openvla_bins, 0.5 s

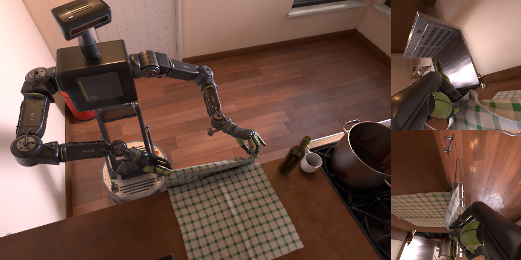R -115 181 989, 91 31 -26, 15 32 93, 0, tips 14 39 125, 21 51 126, 4 49 126, -13 47 122, -27 48 109. L 253 103 1058, 48 88 8, -61 27 74, 0, tips 15 -36 125, 22 -51 126, 3 -52 126, -12 -47 122, -27 -90 109. Camera 1946, 3 -58 -81

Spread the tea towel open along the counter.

136 113 58 121 158 123 0 128 128 128 128 128 128 128 128 128 128 128 128 128 128 128 137 114 57 121 132 126 0 128 128 128 128 128 128 128 128 128 128 128 128 128 128 128
